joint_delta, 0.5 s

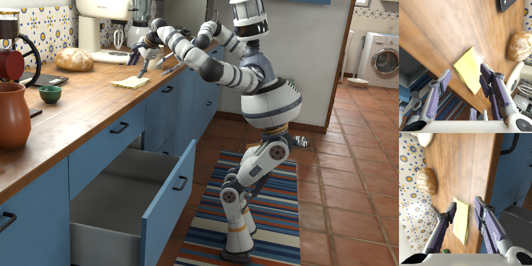R joints 146 2 83 103 -110 -85 10, 469 72 978, 78 4 -62, -62 -4 -78, 38. L joints 144 65 87 90 -73 -78 -95, 515 308 1011, 50 -32 -81, 67 -45 59, 61. Torso joints 377. Camera -55 1882 1363, 16 -92 -35, -97 -20 9

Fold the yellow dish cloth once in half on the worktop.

R511608544587557506429514 L458366502312500359301527 T501
